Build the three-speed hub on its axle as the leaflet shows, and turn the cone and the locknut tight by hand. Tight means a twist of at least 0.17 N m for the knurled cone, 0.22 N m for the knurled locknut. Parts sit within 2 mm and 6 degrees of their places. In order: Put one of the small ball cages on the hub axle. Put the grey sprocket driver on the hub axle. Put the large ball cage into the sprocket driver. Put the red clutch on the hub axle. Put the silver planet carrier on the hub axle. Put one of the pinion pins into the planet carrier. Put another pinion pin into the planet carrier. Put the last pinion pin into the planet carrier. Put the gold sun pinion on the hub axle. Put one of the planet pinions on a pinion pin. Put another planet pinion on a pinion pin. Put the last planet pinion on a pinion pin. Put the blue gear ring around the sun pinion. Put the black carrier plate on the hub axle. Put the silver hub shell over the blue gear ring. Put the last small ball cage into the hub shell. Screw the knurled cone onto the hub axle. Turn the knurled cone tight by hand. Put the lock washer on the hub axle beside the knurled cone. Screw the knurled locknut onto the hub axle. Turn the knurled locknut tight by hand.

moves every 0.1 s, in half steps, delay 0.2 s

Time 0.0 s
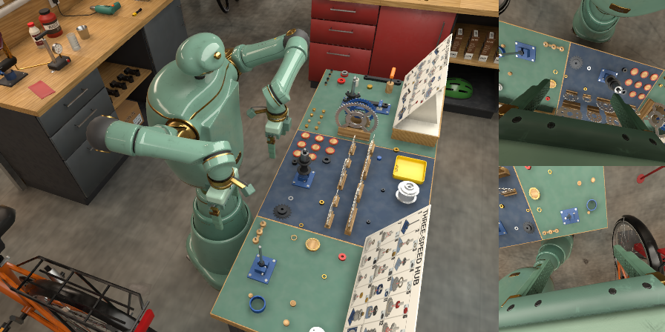C547 R471721411500600500465500406110e401657428 L511737490500600500535500594110e532679559

hold
B500500498
B500500491
B501501482
R498500500 L498500500 B501501473
B501501465
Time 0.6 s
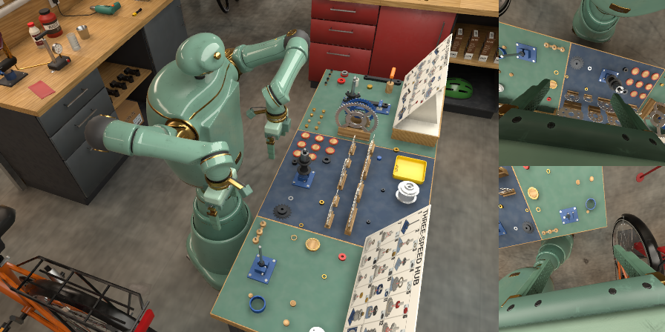C547 R468721410500600500463500407110e398657429 L509737488500600500537500593110e533679556

B502502457
B502502449
B503502442
B503503437
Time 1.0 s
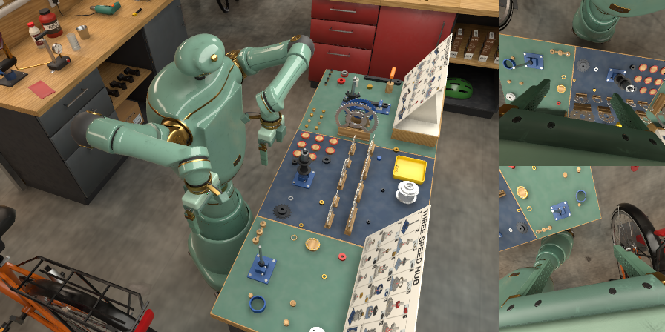C547 R452721407500600500451500413110e385657435 L503737479500600500549500587110e535679544

B503503432
L500498502 B503502427
B503503424
B503503422
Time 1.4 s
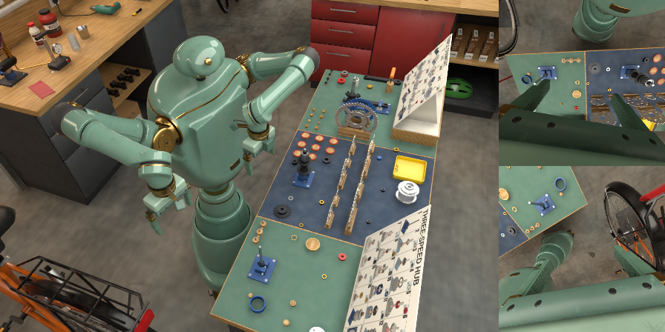C547 R426721407500600500434500425110e367657448 L492737467500600500566500575110e537679523

B503503420
B504503420
B504503421
B503503423
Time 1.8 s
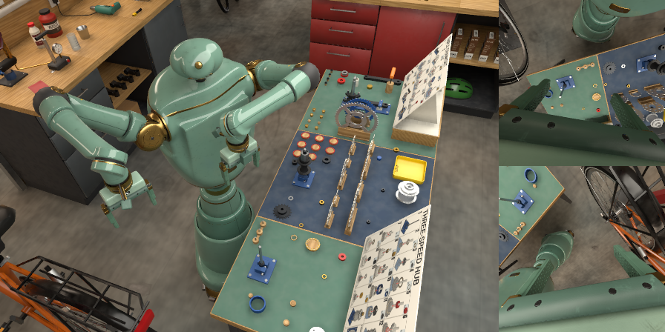C547 R397721414500600500417500444110e350657469 L475737456500600500583500556110e532679500

B503503426
B503502430
B503502435
B503502440
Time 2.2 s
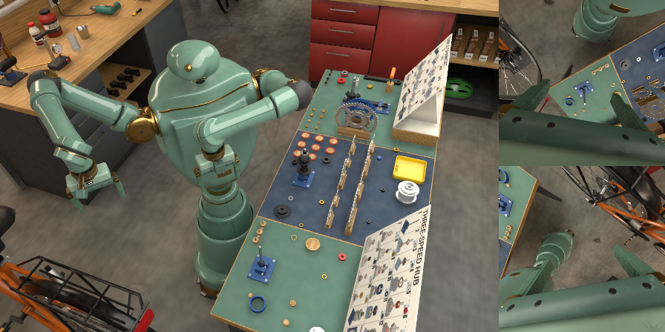C547 R372721427500600500407500464110e338657491 L457737450500600500593500536110e523679479

B502502447
B501502454
B501502461
B502501470
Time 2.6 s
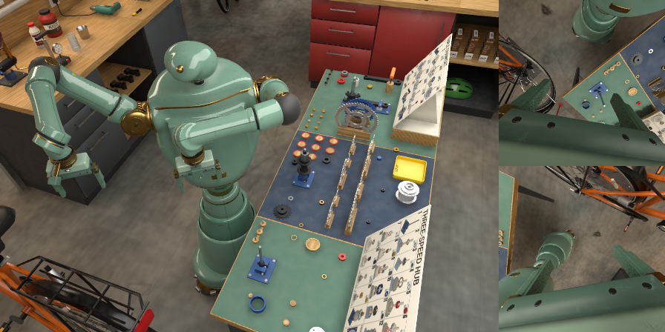C547 R356721440500600500402500480110e333657508 L444737448500600500598500520110e514679466

B501501479
B500501487
hold
hold
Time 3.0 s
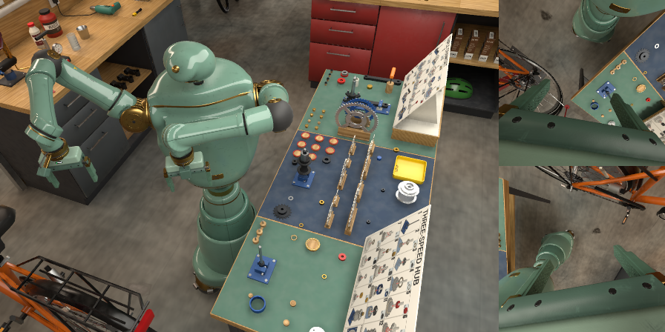C547 R350722446500600500401500487110e332657516 L438737448500600500599500513110e509679461

hold
hold
hold
L500500502502500502500
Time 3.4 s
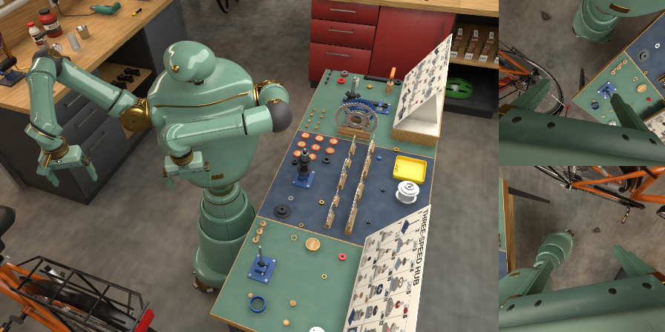C547 R350721446500600500401500488110e332657516 L438737448500600500599500512110e509679461

L498500504504500504500
L494500505505498508500e510500501
L491500507507496515500e518500502
L489498511510496519500e524504500
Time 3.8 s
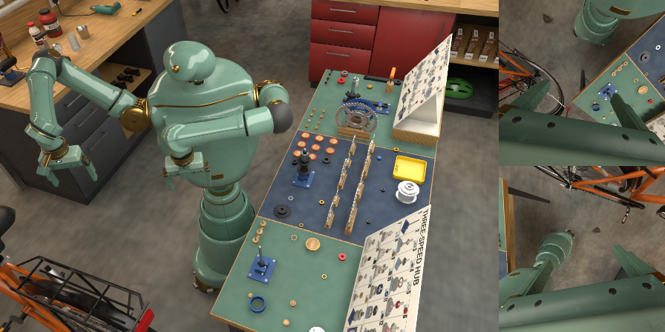C547 R350721446500600500401500487110e332657516 L438737448496600502599503513110e510679461

L485496513514494525500e530510499
L481492514518490530500e534512499
L479486514521488534500e540512501
L475478514523484540500e546516502
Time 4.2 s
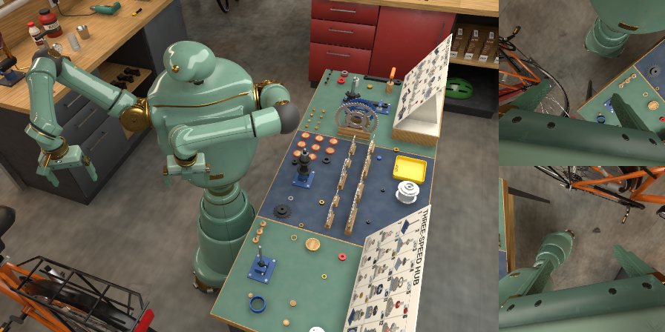C547 R350721446500600500401500487110e332657516 L434736451478597512596519520110e517681461

L473470512524478544500e550516504
L473460506528474547500e554518507
L474448496532468551500e556526507
L477438484534462553500e559526511
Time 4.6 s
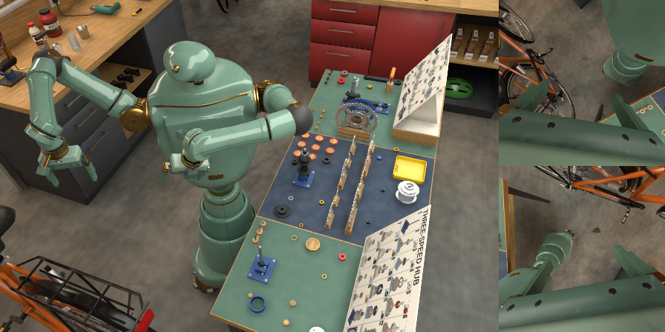C547 R350721446500600500401500487110e332657516 L428730453446581523581543540110e527684462

L487428469537456555500e561526515
L500422452541450558500e565528520
L516422431543442556500e566530524
L536428413546436554500e566534528
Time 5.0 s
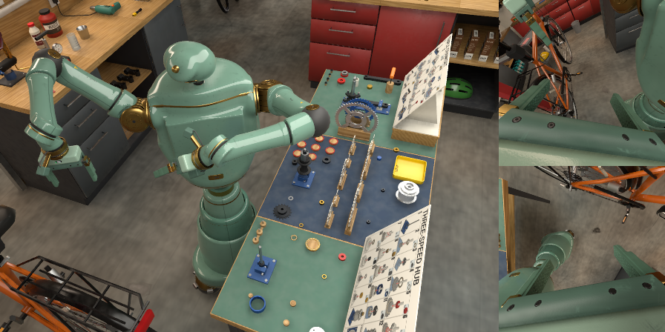C547 R350721446500600500401500487110e332657516 L425715447412545517541552575110e540689465

L559438395550430552500e566538532
L586456383552426551500e563540536
L611478379552424547500
L635508381555420541500e558536543
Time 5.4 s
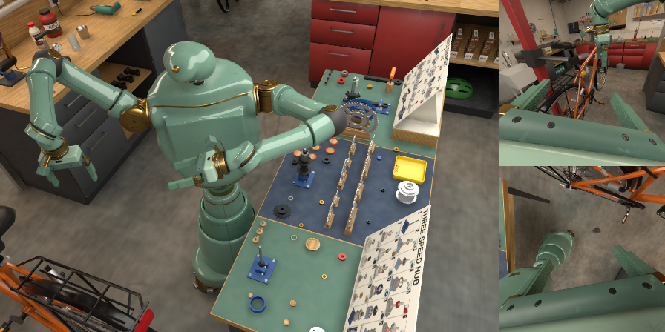C547 R350721446500600500401500487110e332657516 L437701424403509476479523595110e554696472

L656536391559418537500e556534549
L670568412560418531500e554532553
L670582436558420525500e546528550
L660586460554424521500e531522539
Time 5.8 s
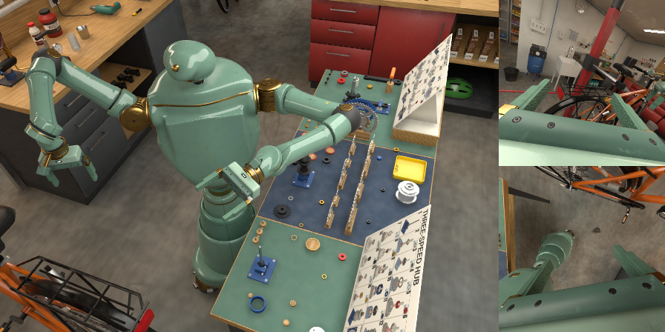C547 R350721446500600500401500488110e332657516 L470708400433507426428472563110e567703482

L646584485551430514500e527512536
L638588510549436508500e523516534
L630590531550440504500e519512532
L620590549548444500500e518512530
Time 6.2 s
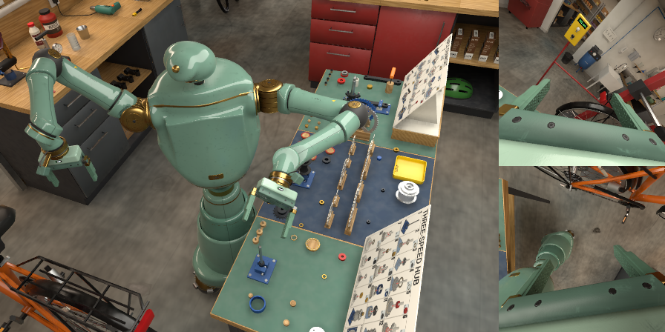C547 R350721446500600500401500487110e332657516 L503728396476535410414449503110e573708491

L611582562547450496500e516510529
L598574571545456494500e516510529
L586562578543462492500e512510525
L573554581541466490500
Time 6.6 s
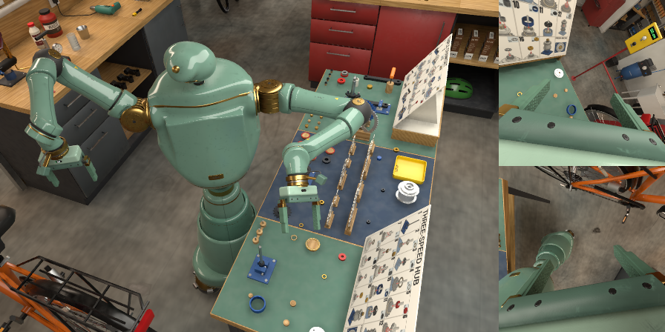C547 R350721446500600500401500487110e332657516 L528746409509565424422457455110e577711499

L566544578537472489500
L556534573533478491500e508504523
L546526566529482490500e506508519
L539520560525484490500e507506517
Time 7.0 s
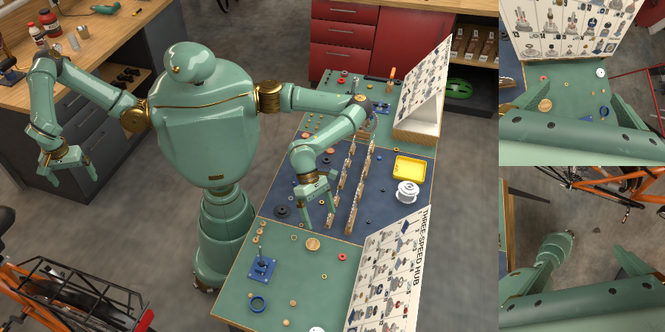C547 R350721446500600500401500487110e333657516 L543756426528581448432479430110e580712505

L532514551521488492500e505504514
L525510540517492491500e501502506
L519506532515494493500e500502502
L514502521510496497500
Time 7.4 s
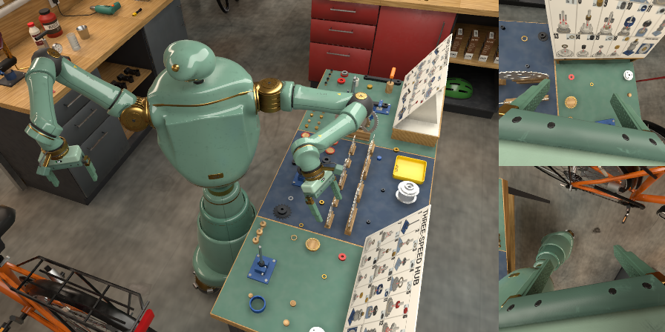C547 R350721446500600500401500487110e332657516 L550760437537586464438495422110e581713508

L507500513504496498500
L503502506502498498500
L500500500
hold
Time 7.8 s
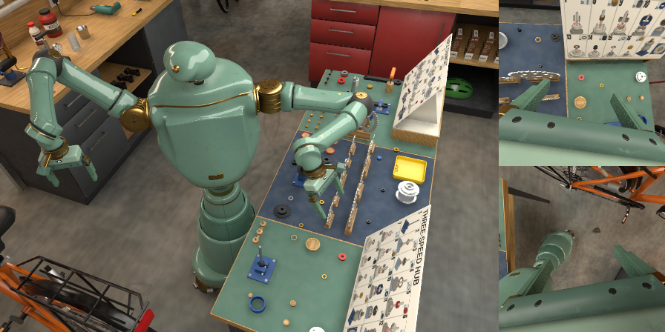C547 R350721446500600500401500487110e332657516 L552761440540587470439500420110e581713509

hold
L510488503
L524478506500500500460
L541484510500500500460
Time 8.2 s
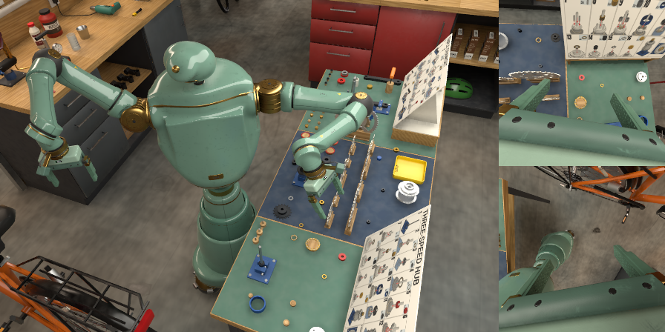C547 R350721446500600500401500487110e332657516 L553760440540587470439500420110e581713509

L561496511500500500460
L583502515500500500474
L599502517
L603500519
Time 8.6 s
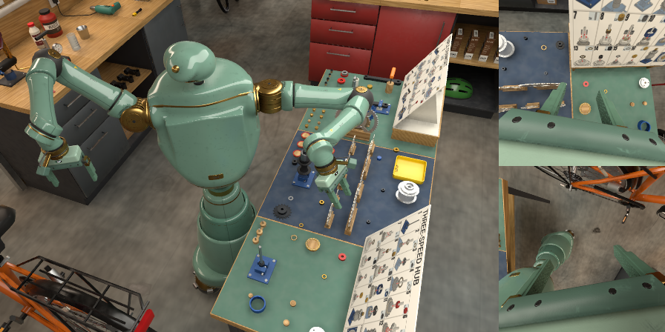C547 R350721446500600500401500487110e332657516 L566758442540587470439500420044e584713520

L601500521
L601502521
L601502519
L595512518
